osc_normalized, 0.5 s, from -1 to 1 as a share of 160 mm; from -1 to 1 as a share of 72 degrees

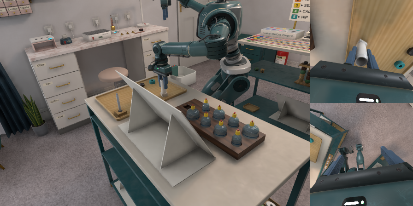R 389 -235 337, 0 0 -100, 0 -100 0, 110. L 347 379 69, -1 0 -100, 72 -70 0, 29. Base. Camera 185 1397 558, 18 -85 -50, -98 -16 -9

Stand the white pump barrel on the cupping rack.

[0.000, 0.000, 0.000, 0.000, 0.000, 0.000, -1.00, -0.261, 0.309, 0.357, 0.000, -0.002, 0.057, 0.67, 0.000, 0.000, 0.000]
